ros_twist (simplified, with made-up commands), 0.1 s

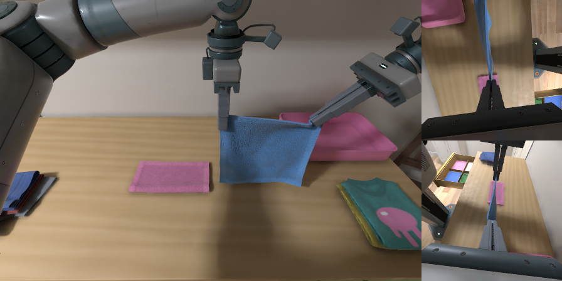R 514 -266 1042, 2 65 -76, 100 -2 0, 3. L 514 -32 1029, 0 -1 -100, -100 -1 0, 3. Base. Head 0 42. Camera 139 -3 1312, 74 0 -67, 0 -100 0

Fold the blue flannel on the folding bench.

right_twist: {linear: {x: 0.000, y: 0.000, z: 0.000}, angular: {x: 0.00, y: 0.00, z: 0.00}}
right_gripper: {position: 0.001}
left_twist: {linear: {x: 0.000, y: 0.000, z: 0.000}, angular: {x: 0.00, y: 0.00, z: 0.00}}
left_gripper: {position: 0.000}
cmd_vel: {linear: {x: 0.000, y: 0.000}, angular: {z: 0.00}}
head: {pan: 0.00, tilt: 0.00}
